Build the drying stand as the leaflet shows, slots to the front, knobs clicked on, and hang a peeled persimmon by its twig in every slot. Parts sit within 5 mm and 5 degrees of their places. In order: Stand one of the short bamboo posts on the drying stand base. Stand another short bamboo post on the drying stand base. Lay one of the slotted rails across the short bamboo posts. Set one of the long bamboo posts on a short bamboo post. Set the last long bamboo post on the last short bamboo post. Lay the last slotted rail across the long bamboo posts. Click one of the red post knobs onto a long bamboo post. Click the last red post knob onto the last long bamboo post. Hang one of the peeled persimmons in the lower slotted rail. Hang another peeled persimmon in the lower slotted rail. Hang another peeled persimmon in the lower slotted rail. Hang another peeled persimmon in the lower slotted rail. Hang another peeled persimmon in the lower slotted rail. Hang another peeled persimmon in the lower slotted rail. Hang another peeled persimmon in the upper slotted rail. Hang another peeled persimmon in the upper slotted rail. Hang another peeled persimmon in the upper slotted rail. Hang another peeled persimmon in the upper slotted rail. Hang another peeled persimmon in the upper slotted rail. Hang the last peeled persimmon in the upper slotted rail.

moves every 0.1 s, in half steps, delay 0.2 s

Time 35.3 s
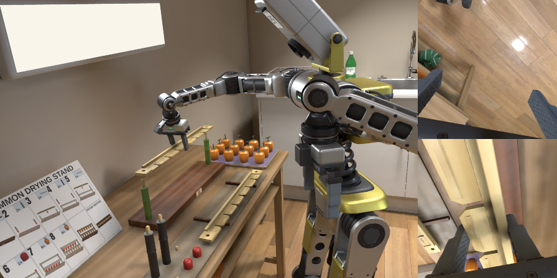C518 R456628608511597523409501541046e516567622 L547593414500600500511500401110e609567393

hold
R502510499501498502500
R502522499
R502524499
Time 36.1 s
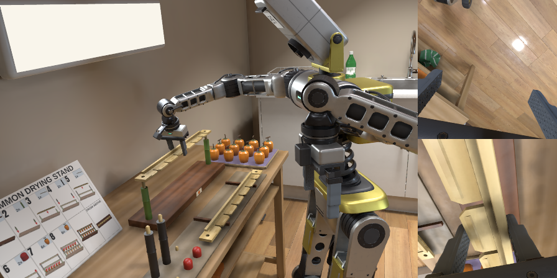C518 R456633608510597524408499540046e516569622 L547593414500600500511500401110e609567393

R500534500
R500520500
hold
R500502500
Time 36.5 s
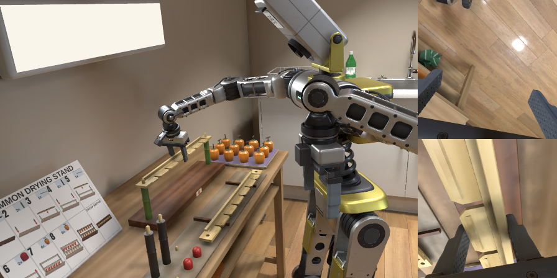C518 R455640608510597524408499540046e516572622 L547593414500600500511500401110e609567393

hold
R500502500500500500516
hold
R500502500
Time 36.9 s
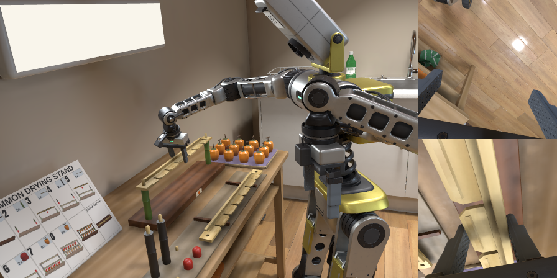C518 R456641608510597524409499541050e516572621 L547593414500600500511500401110e609567393

hold
R500494500
R500468500
R500440496
R499440484498502501500
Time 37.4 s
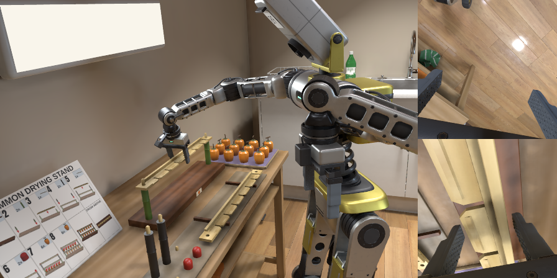C518 R456641608510597524409499540062e516572621 L547593414500600500511500401110e609567393

R498456463495504503500
R497478433490508506500
R496494405488512510500
R495502392486512511500
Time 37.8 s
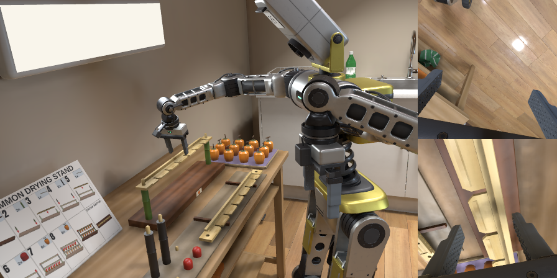C518 R455629602508597521409498542062e515568622 L547593414500600500511500401110e609567393

R493502386484512513500
R495500385484514513500
R495500385484514513500
R493500386484514513500e475500461
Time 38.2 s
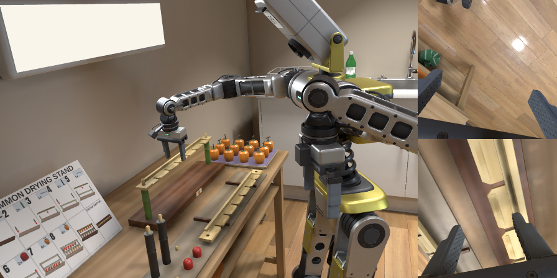C518 R454629582502599511413496550062e512570617 L547593414500600500511500401110e609567393

R494500387484514513500e476502459
R494498387484514513500
R493500386482514512500
R493500386484512513500
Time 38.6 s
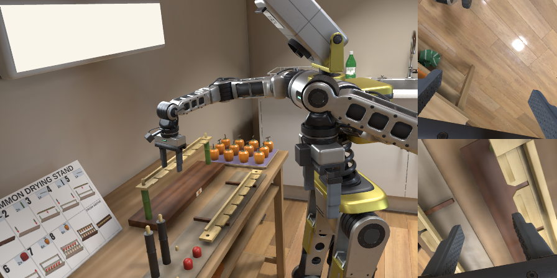C518 R453629554492600499421494561062e505571606 L547593414500600500511500401110e609567393

R494498387484512513500
R494498387484514513500
R492500388484514513500
R493500386483514514500
